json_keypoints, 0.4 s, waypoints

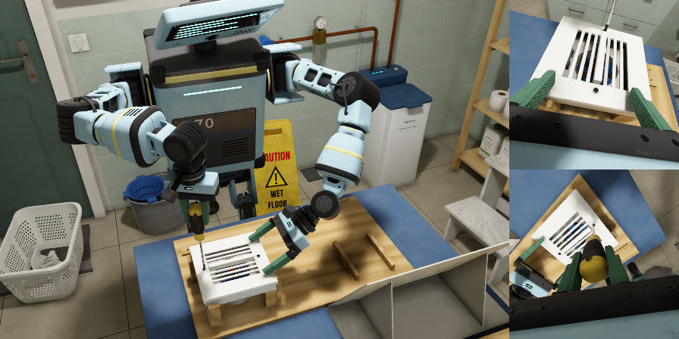R 527 -116 292, -1 1 -100, -40 -92 0, 32. L 526 32 131, 6 -85 -52, -100 -7 0, 109. Base. Camera 1322 -148 988, -79 17 -59, 24 97 -3
{"right": {"points": [528.7, -116.8, 411.6, 537.9, -92.1, 291.6, 516.8, -140.1, 291.6]}, "left": {"points": [518.5, 134.0, 193.5, 461.0, 27.6, 130.6, 590.2, 36.6, 130.6]}, "base": [0.0, 0.0, 0.000]}

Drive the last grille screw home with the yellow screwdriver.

{"right": {"points": [531.5, -114.3, 405.6, 540.8, -112.0, 285.6, 521.2, -116.0, 285.6]}, "left": {"points": [518.9, 133.9, 188.5, 461.1, 28.4, 124.4, 590.2, 37.4, 123.8]}, "base": [-0.2, 0.2, 0.000]}
